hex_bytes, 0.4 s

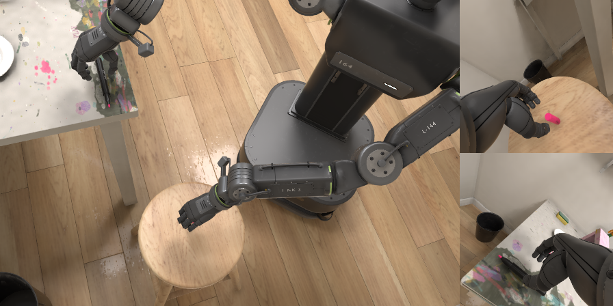R -169 733 500, 0 100 -1, -95 0 -31, 34, tips 13 16 104, 18 62 105, 3 63 105, -10 63 102, -23 65 91. L 58 1014 283, 0 100 0, 92 0 40, 38, tips 12 -14 105, 18 -65 105, 3 -64 105, -10 -65 102, -24 -66 91. Camera 1537, 13 90 41, 99 -15 0

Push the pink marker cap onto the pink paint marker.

7F97FC80280080080093580080080080080080080080080080080080080080080080180080080080080087C800800800800800800800800800800800800800800800
